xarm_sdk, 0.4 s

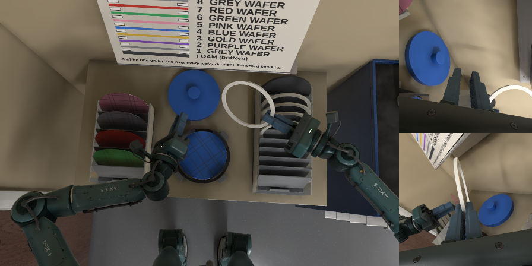R 519 -138 1069, 47 88 -11, 74 -46 -49, 4. L 514 94 1010, 91 -22 -36, 18 -55 81, 16. Base. Camera 309 29 1957, 17 1 -98, 6 -100 0
right.set_servo_cartesian([519.1, -138.0, 1068.8, -102.9, -60.1, -17.0])
right.set_gripper_position(31)
left.set_servo_cartesian([513.7, 94.1, 1009.9, 113.6, -27.3, 64.8])
left.set_gripper_position(124)
base.move(0.0, 0.0, 0.0)

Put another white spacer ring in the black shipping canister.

right.set_servo_cartesian([517.1, -87.3, 1054.3, -102.9, -44.2, -42.1])
right.set_gripper_position(0)
left.set_servo_cartesian([582.7, 160.9, 1056.4, 108.0, -56.7, 46.5])
base.move(0.2, 0.0, 0.0)
